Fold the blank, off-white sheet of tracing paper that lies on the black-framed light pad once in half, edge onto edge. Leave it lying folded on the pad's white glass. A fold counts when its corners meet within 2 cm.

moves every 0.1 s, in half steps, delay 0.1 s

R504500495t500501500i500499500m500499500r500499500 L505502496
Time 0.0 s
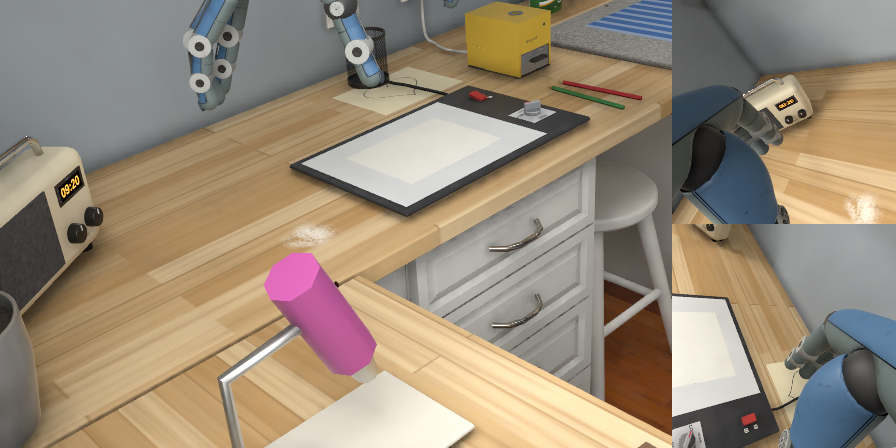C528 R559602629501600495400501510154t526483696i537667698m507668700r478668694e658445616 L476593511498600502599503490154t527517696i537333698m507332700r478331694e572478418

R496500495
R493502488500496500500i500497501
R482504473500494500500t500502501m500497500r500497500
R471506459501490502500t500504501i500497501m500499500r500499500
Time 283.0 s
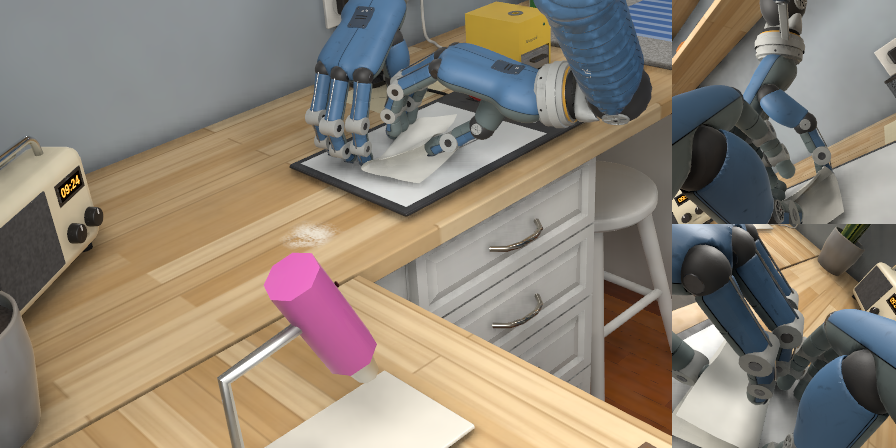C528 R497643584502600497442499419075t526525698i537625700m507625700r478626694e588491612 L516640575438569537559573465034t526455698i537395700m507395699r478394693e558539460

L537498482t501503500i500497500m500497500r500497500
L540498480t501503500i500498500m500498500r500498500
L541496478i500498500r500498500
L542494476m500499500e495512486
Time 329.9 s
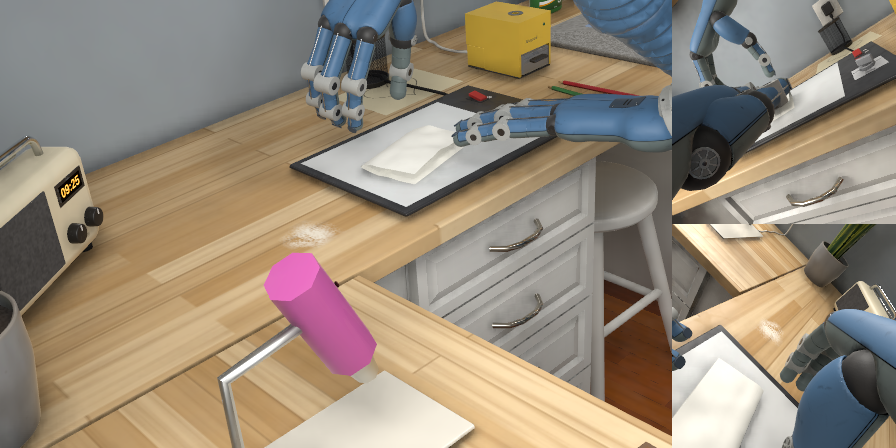C528 R499627583493600503439498421105t526509698i537639699m507641700r478640694e598476613 L563660546464590523574543448045t593335619i547271654m508256662r469269655e555541453

R531516517500508500500t500509500i500491500m500492500r500491500
R532518519500508500500t500510500i500494500m500489500r500495500
R531520517500508500500t500511500i500492500m500492500r500492500
R529522518500508500500t500510500m500490500r500495500
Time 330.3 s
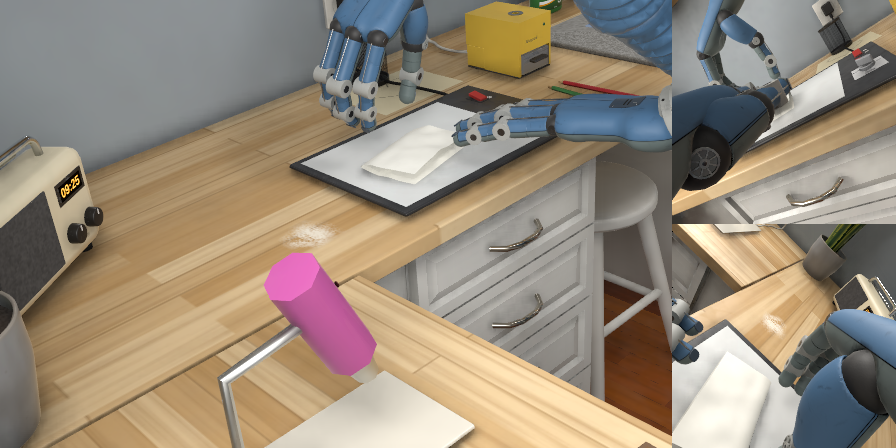C528 R503629586493600503436498423084t526520698i537630699m507630700r478632694e601477618 L563660546464590523574543448045t593335619i547271654m508256662r469269655e555541453

R526524518500510500500t500510500i500492500m500492500r500492500
R525524516500510500500t500509500i500490500m500490500r500489500
R523522513500510500500t500503500i500496500m500499500r500492500
R517520509500508500500t500499500i500498500m500497500r500498500
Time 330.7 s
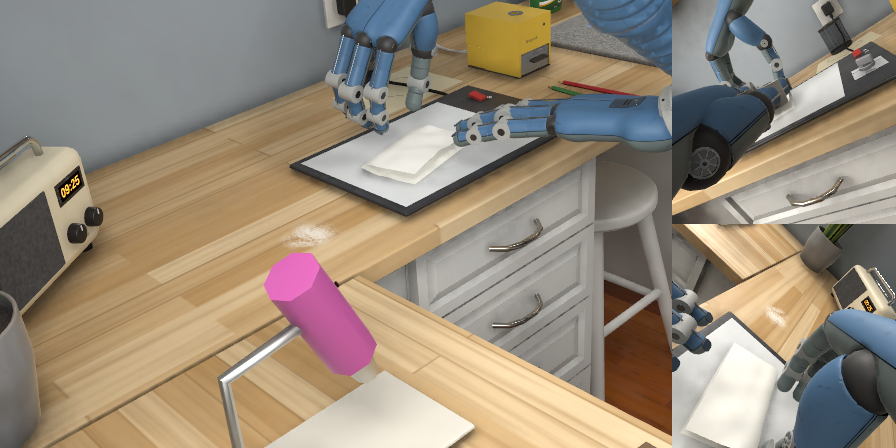C528 R507633588493600504432498427064t527530698i537620700m507620700r478620694e604480625 L563660546464590523574543448045t593335619i547271654m508256662r469269655e555541453

R515520506500508500500t500506500i500492500m500491500r500495500
R512520506500508500500t500510500i500489500m500488500
R508518504t500511500i500488500m500489500r500489500
R505514504498506501500t500504500i500495500m500495500r500495500
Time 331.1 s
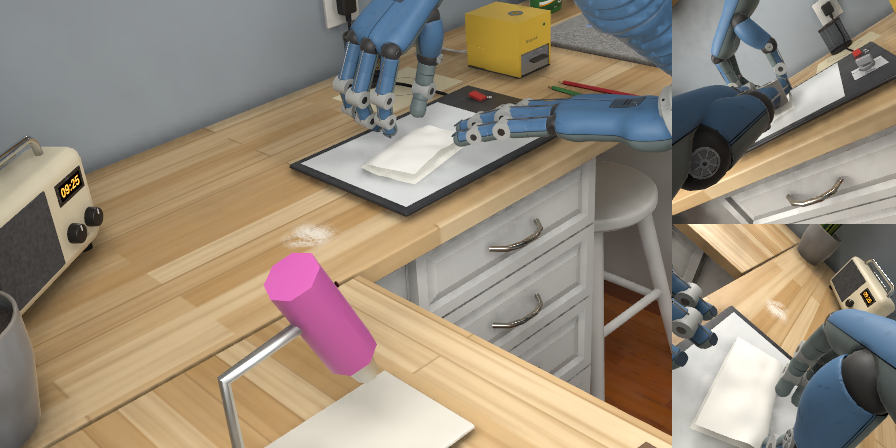C528 R508636589493600504430498429050t527536698i537612700m507611700r478616694e605482628 L563660546464590523574543448045t593335619i547271654m508256662r469269655e555541453

R504512502t500503500i500497500r500495500
R504514502m500499500r500497500
R504518502500502500500t500509498i500494499m500497499
R501522502t500503500i500499500m500499500
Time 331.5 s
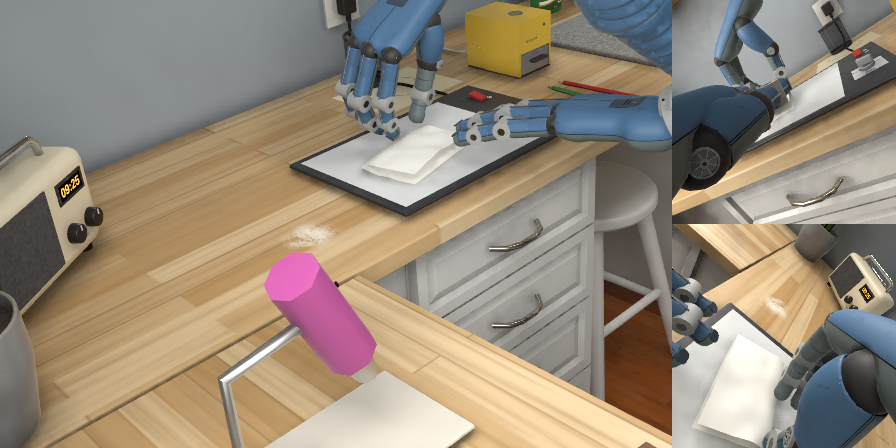C528 R508637589493600504428498430042t527540698i536608700m507608700r478610694e605485631 L563660546464590523574543448045t593335619i547271654m508256662r469269655e555541453

R501522502t500501500i501501500e443538468
R501522502t500497501m500502501
R504520502m500501500
R504516502t500499500
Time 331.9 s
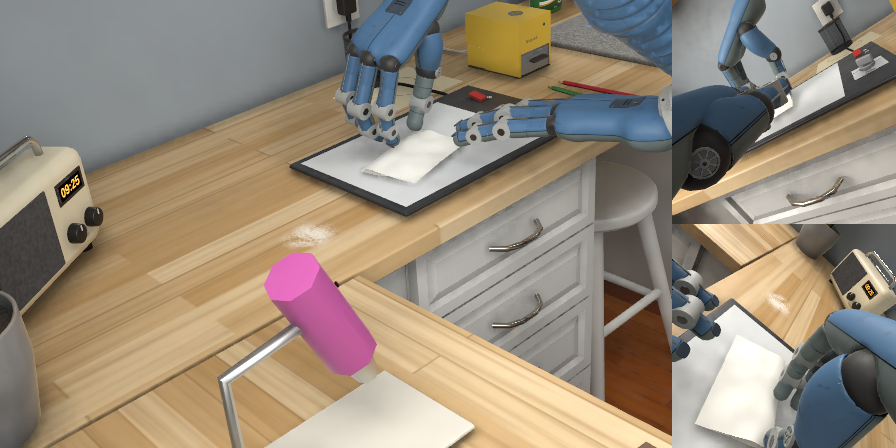C528 R508641589494600504428498430039t527543698i537607699m507608700r478609694e604488632 L563660546464590523574543448045t593335619i547271654m508256662r469269655e555541453

R504514502
R504512502
R504510502
R504508502
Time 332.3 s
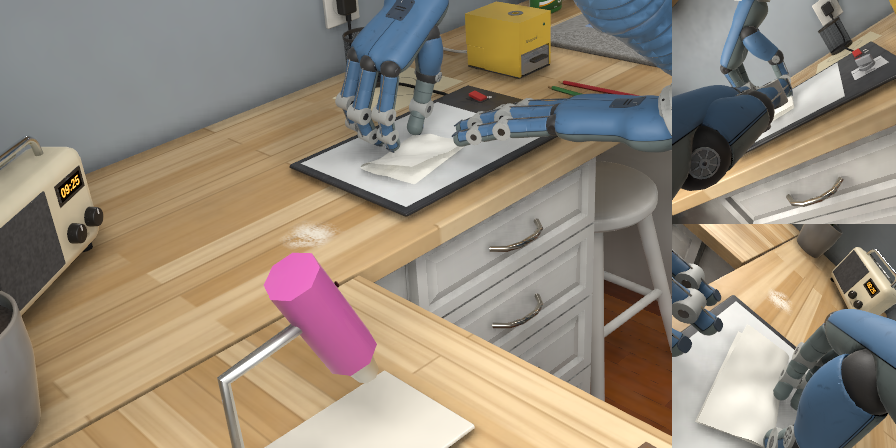C528 R508642589493600504428498430040t527542698i537608699m507608699r478609694e604490634 L563660546464590523574543448045t593335619i547271654m508256662r469269655e555541453

hold
hold
Ri499500500
hold
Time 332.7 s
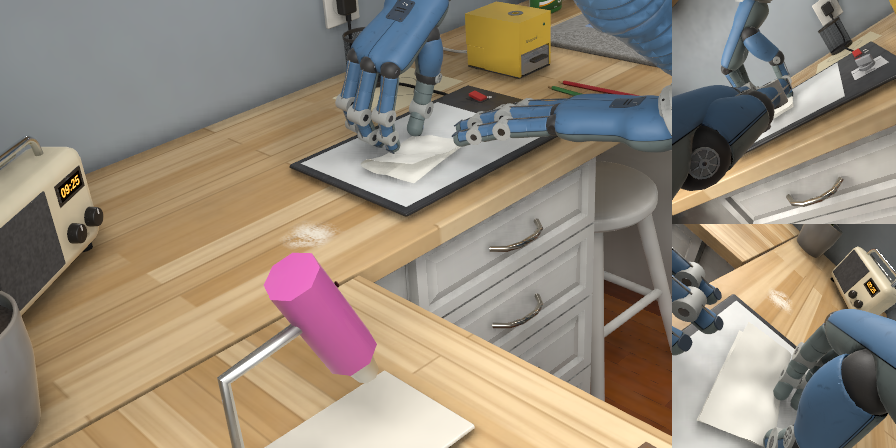C528 R508643589493600504428498430040t527542698i537608699m507608699r478609694e604491634 L563660546464590523574543448045t593335619i547271654m508256662r469269655e555541453

hold
Ri500500501
hold
R504508502
R504514502i500501500
R504518502
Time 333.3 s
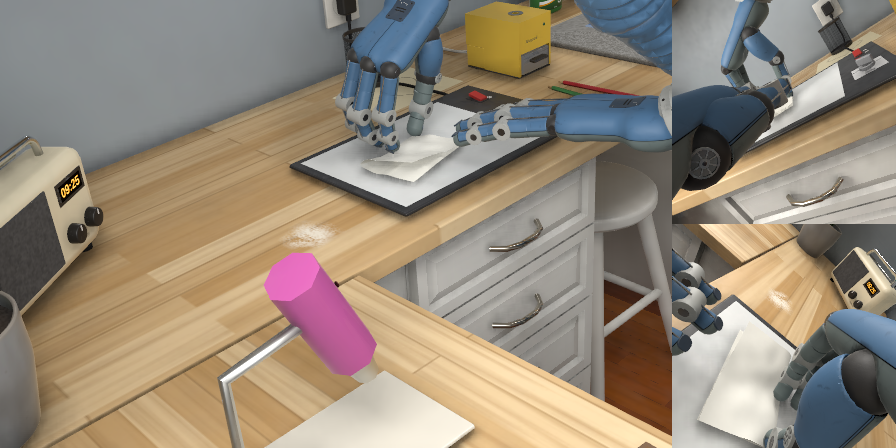C528 R507643589493600503428497430039t527542698i537606700m507608699r478609694e604491634 L563660546464590523574543448045t593335619i547271654m508256662r469269655e555541453

R505518504i500502500
R505520504
Ri501503500
hold
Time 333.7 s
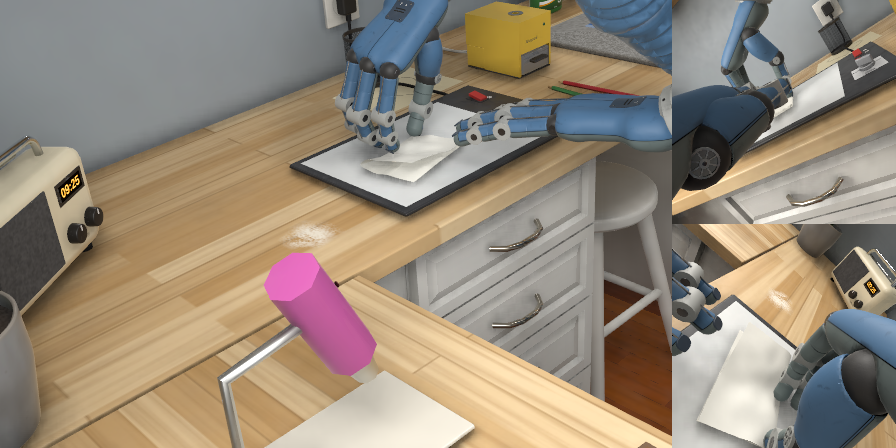C528 R507643589494600503428498430039t526542698i537606699m507608699r478609694e603491634 L563660546464590523574543448045t593335619i547271654m508256662r469269655e555541453

Rt500498500i501505501m500502500r500502500
R505518504i500505501
R504518502t500496501i500507501m500503500r500503500
R503516500t500495501i500509501m500503500r500502500
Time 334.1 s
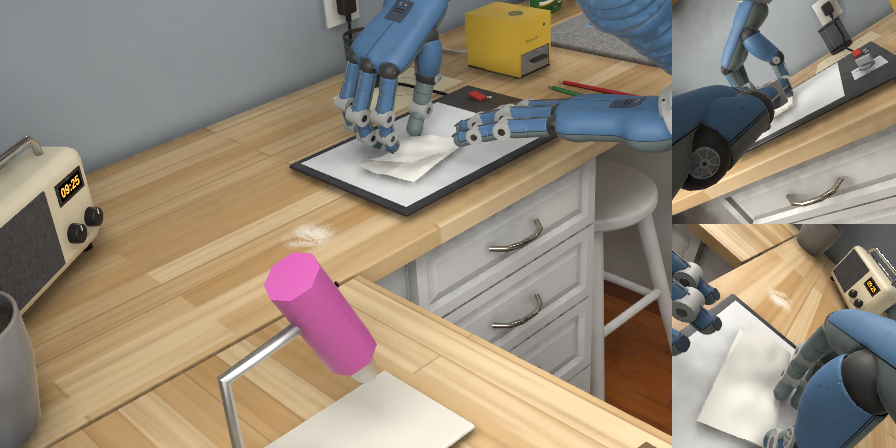C528 R507643589494600503428498430041t527542697i537607699m507609699r478610694e603491633 L563660546464590523574543448045t593335619i547271654m508256662r469269655e555541453

R502518499501498502500t500494501i500510501m500502500
R500518497t500491501i500512502m500503500r500503500
R500516497m500501500r500502500
R500516497t500488501i501515502m500505500r500505500
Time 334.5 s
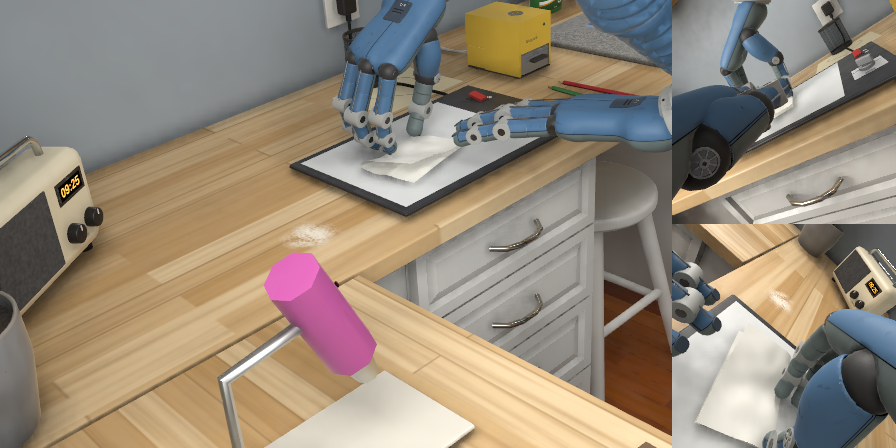C528 R507643589494600504429498430047t527538698i537610699m507613699r478614694e602490632 L563660546464590523574543448045t593335619i547271654m508256662r469269655e555541453

R499518496500498500500t499490501i501513502m500501500r500501500
R501518494t499485501i501519501m500506500r500506500
R501518494t499489501i501514501m500501500r500501500
R502518496501498502500t499483500i500520500m500507500r500507500
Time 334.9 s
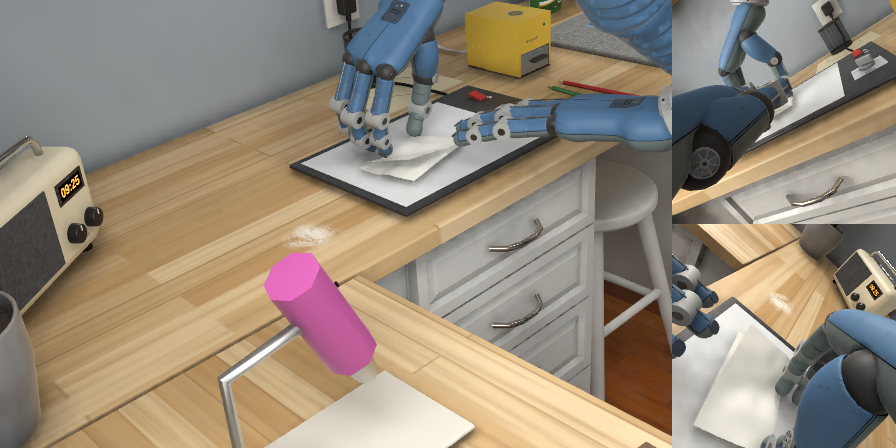C528 R506643587494600503430498429061t527532698i537620700m507618700r478618694e600490630 L563660546464590523574543448045t593335619i547271654m508256662r469269655e555541453

R502518496t499487500i500513500m500502500r500502500
R502518496t499481500i500519500m500508500r500508500
R500518497t500485500i500511500m500504500r500504500
R500518497501498502500t500482500i500513500m500507500r500507500
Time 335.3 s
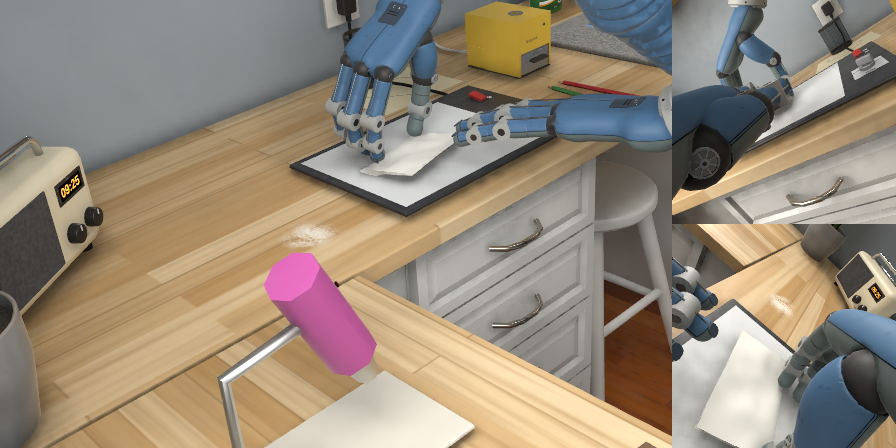C528 R505643586494600503430498428077t526525698i537632700m507623700r478623694e600490629 L563660546464590523574543448045t593335619i547271654m508256662r469269655e555541453

R502520499t501483500
R500520497t501484499i500509499m500506500r500506500
R500520497t501485499i500502500m500506500r500506500 L502502499
R502518499t501488499i500501500m500505500r500506500
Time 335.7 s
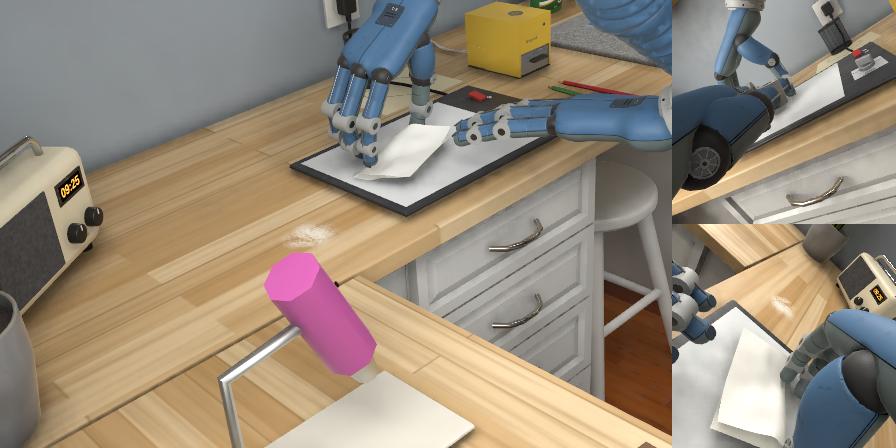C528 R504643585494600503431498427098t526511697i537639699m507629700r478630694e598490627 L563660546464590523574543448045t593335619i547271654m508256662r469269655e555541453

R503518498t501498501i500500501m500498500r500499500
R503518498502500499500t501513501i500495500m500494499r500495500
R503520498t501520501i500492500m500493499
R500520497t501518500i500494500m500497499r500499500
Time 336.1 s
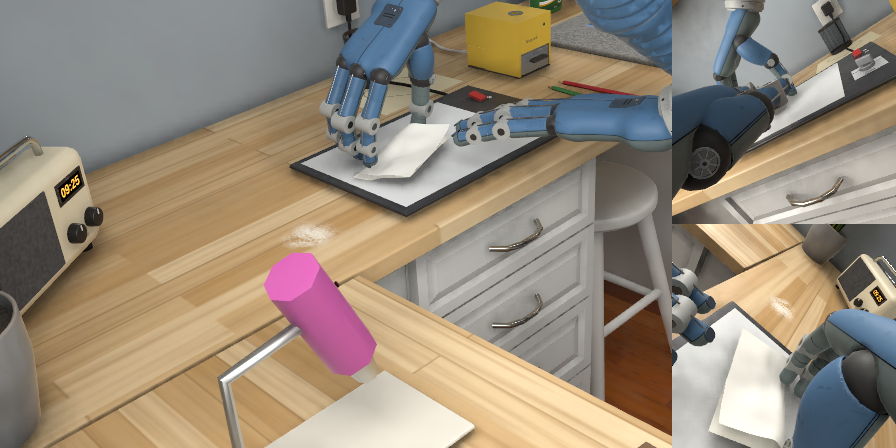C528 R503643584494600503431498427100t526507698i537637699m507628699r478630694e598491627 L563660546464590523574543448045t593335619i547271654m508256662r469269655e555541453

R500520497501500502500t501511500i500497500m500505500r500505500
R502518496t501500500i501502501m500512501r500510500
R503518498501500502500t501497501i501505501m500512501r500510500 L503502500
Rt501497501i501506501
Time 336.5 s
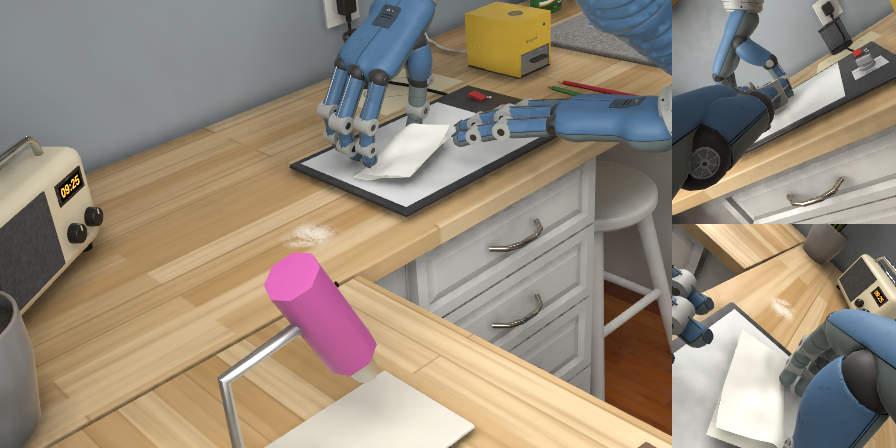C528 R502643584494600503432498427095t526513698i536633699m507634699r478636694e597490625 L563660546464590523574543448045t593335619i547271654m508256662r469269655e555541453

Rt501497500i501508500
Rt501497500i501510500
Ri501512500
Ri501513500
